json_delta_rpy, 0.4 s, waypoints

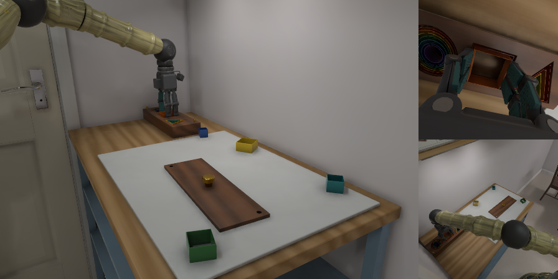R 947 -249 62, 0 0 -100, -52 -86 0, 60. Base. Camera -43 -1012 358, 82 48 -32, 50 -87 -2

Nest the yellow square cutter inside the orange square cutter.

{"arm": {"position": {"x": -0.1, "y": 0.1, "z": 0.1}, "rotation": {"roll": -0.1, "pitch": -0.1, "yaw": -0.1}, "grip": 0.67}, "base": {"forward": -0.1, "left": 0.1, "turn_left": 0.0}}
